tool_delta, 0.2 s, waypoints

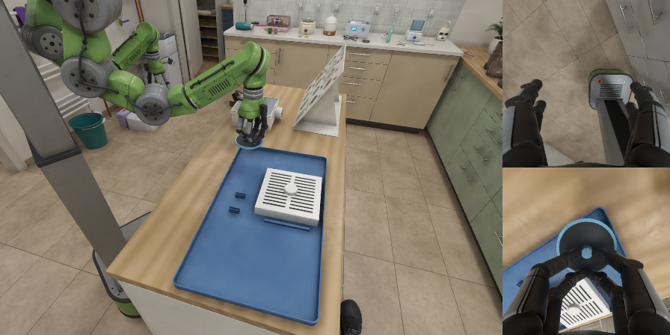R 11 476 723, 1 100 -1, 70 0 71, 13, tips 19 -13 147, 18 16 147, -18 5 146, -18 -6 146. L -442 524 1218, 0 100 0, 65 0 -76, 126, tips 18 74 147, 18 -74 147, -18 -74 147, -18 74 147. Base. Camera 581, 1 64 77, 100 -1 0

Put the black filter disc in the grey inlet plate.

R533538478500501501487t500509496i500487495m500490495r500510495 L500500500500500500500 B500500500
